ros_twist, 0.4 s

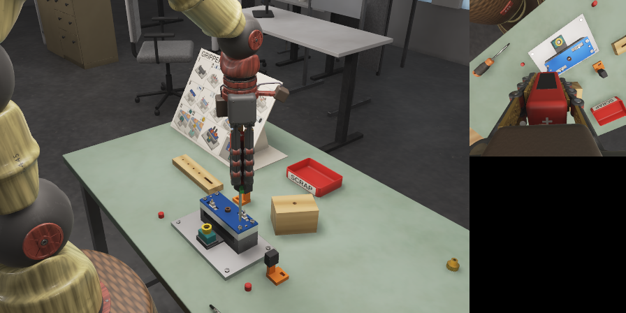R 460 -8 239, 0 -2 -100, 62 78 -2, 41. Camera -100 -562 735, 60 61 -51, 71 -70 0

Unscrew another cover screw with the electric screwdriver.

twist: {linear: {x: 0.018, y: 0.138, z: 0.081}, angular: {x: 0.00, y: 0.00, z: 0.00}}
gripper: {position: 0.032}
